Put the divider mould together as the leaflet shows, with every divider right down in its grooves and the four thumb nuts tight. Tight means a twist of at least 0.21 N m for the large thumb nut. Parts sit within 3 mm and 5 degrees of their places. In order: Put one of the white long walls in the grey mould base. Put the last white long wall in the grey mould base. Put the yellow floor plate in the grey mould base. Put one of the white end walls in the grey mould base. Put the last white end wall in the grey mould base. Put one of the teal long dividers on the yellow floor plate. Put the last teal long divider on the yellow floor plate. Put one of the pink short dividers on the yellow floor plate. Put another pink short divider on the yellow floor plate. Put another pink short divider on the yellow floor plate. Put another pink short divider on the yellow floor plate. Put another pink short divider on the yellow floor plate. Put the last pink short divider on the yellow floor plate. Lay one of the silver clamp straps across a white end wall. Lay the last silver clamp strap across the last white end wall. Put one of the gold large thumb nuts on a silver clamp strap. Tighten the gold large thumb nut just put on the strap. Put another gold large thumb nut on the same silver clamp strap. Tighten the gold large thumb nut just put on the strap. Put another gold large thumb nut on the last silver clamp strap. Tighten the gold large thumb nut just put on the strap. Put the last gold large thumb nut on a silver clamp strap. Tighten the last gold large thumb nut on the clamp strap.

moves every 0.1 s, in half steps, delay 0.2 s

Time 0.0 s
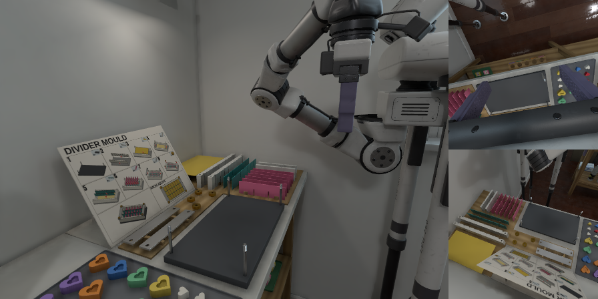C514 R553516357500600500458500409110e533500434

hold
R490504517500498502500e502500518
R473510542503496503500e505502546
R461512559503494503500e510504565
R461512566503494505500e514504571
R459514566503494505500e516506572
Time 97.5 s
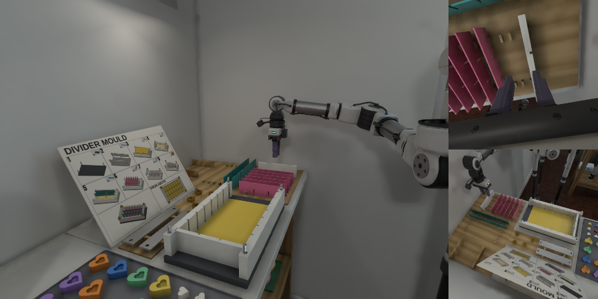C514 R557578521500600500542500591030e638530480

R504516509
hold
hold
R500500500
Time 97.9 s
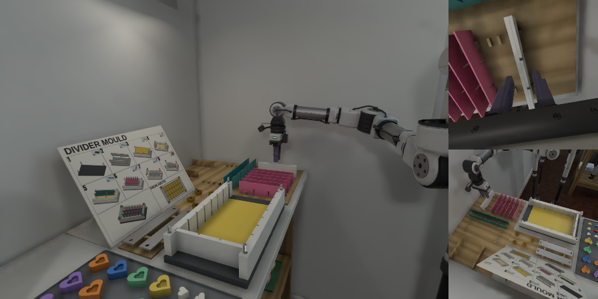C514 R558581523499600500542500591030e638532480

hold
R500502500
R500512498
R500526498500500500503
R502536500
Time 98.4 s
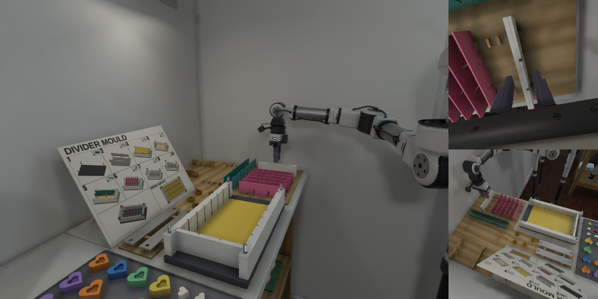C514 R558582523499600500542500591030e638532480

R502538500e505526503
R500534498
R497530497500500500495
R499524496
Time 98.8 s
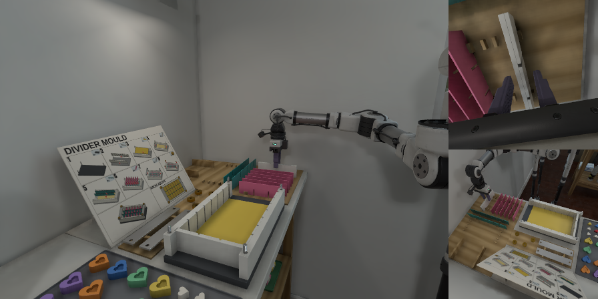C514 R558589522499600500542500591033e639537481

R500518498
hold
hold
hold
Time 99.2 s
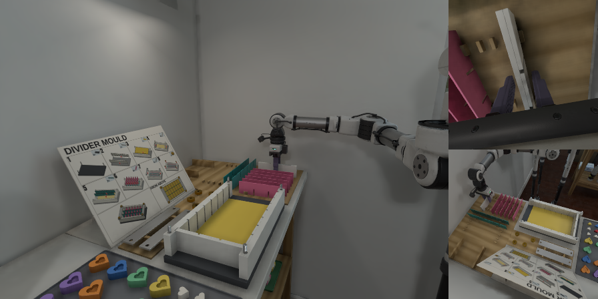C514 R558593522500600500542500591028e639539481

R500500500500500500472
hold
hold
hold
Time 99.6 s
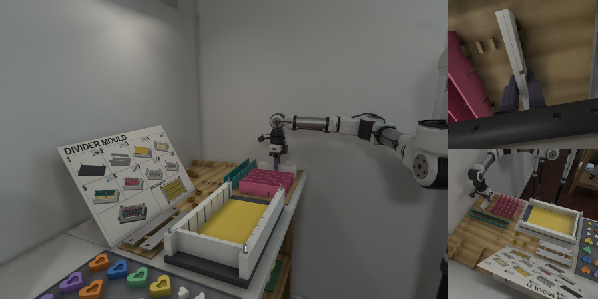C514 R558593522500600500542500591011e639539481

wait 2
R500488500
R498472500
R498456500
R500446498
R503440497
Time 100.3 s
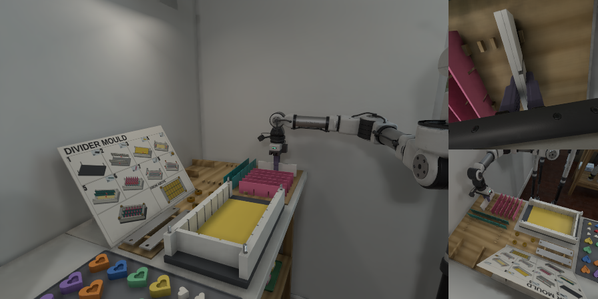C514 R558588522500600500542500591011e638536481

R502438493
R498440492
R493444489500498500500
R493452489500496500500
